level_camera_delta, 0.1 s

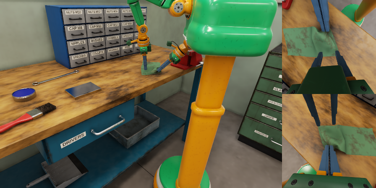R 129 386 1036, -66 74 13, 12 -6 99, 2. L 42 362 1027, 14 97 21, -1 22 -98, 40. Camera 1293, 2 48 88, 100 -4 0

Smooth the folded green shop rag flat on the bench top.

R500500500500500500498 L499502498498515502501
